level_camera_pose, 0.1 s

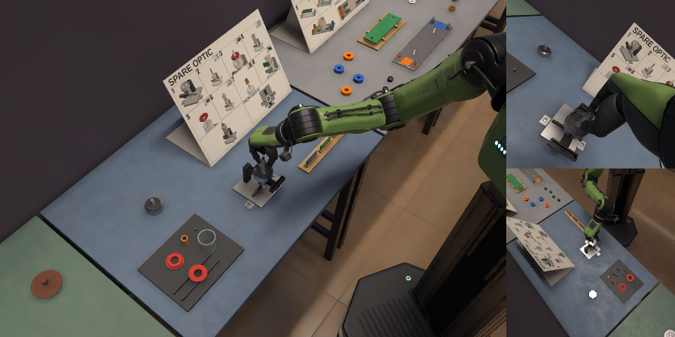R 25 1017 803, 0 100 0, -83 0 56, 7, tips 16 30 124, 16 59 126, 7 45 70, -10 41 62. Base. Camera 1157, 0 79 61, 100 0 0
R506754451500600500417500556007t500500500i500500500m500500500r500500500 B500500500

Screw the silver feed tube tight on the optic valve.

R506754451500600500417500556009t494499500i506501500m500500499
